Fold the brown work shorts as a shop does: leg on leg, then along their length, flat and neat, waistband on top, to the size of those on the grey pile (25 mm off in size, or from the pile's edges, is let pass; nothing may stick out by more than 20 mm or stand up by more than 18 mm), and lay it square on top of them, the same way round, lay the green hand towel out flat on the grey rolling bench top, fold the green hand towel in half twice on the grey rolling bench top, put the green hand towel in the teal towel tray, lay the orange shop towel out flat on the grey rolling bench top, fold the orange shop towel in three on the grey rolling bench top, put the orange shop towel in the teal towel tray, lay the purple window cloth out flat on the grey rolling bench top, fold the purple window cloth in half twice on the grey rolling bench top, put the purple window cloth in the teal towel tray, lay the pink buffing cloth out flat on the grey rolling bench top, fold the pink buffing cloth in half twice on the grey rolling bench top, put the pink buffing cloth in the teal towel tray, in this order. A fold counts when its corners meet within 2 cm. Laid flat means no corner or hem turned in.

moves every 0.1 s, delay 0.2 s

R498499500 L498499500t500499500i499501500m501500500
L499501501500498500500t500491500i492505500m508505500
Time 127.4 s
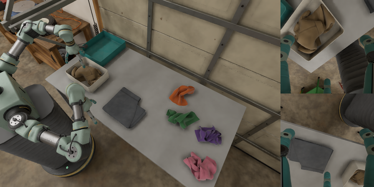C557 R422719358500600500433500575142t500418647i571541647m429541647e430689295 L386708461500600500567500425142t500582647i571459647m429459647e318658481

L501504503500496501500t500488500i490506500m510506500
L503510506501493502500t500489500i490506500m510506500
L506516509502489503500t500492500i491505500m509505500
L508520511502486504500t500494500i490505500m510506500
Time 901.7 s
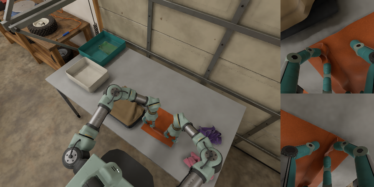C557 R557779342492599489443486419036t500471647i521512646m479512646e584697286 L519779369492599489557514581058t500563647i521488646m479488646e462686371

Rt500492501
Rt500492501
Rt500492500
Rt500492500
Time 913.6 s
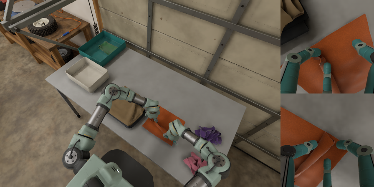C557 R558777340506600508443510419048t500468647i527515646m472516646e588692279 L527778381510598514557483580060t500566646i521488646m479488646e459685372

R499505500
hold
hold
hold
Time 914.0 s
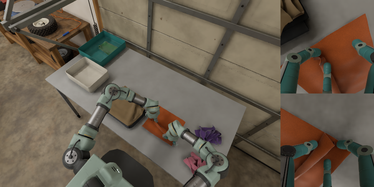C557 R558780340506600508443510419049t500468646i528516646m472517646e588693280 L527778381510598514557483580060t500566646i521488646m479488646e459685372

R499499501t500504500i497499500m503498500
R497499503t500505500i496498500
R496498504
R496498504t500505500i496498500m503498500
R497498503t500505500i497498500m503498500
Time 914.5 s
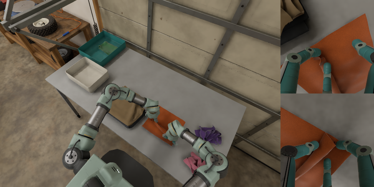C557 R557780341506600508443510419042t500472646i525514646m474515646e588694281 L527778381510598514557483580060t500566646i521488646m479488646e459685372

Rt500505500i497498500m503498500
Rt500505500i497498500m503498500
Rt500505500i496498500m503498500
Rt500505500m503498500
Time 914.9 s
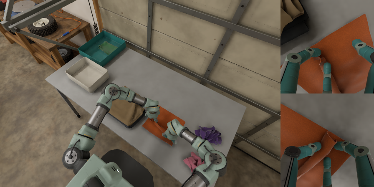C557 R557780342506600508443510419032t500478646i521512646m477513646e587694282 L527778381510598514557483580060t500566646i521488646m479488646e459685372

Rt500505500i496498500m503498500
Rt500505500i496498500m503498500
Rt500505500m503498500
Rt500505500i496498500m503498500
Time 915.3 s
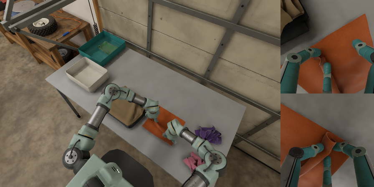C557 R556780342506600508443510419023t500484647i517510646m481511646e587694282 L527778381510598514557483580060t500566646i521488646m479488646e459685372

Rt500505500i496498500m504498500
Rt500505500i496498500
Rt500505500i496498500m504498500
Rt500505500i496497500m504498500
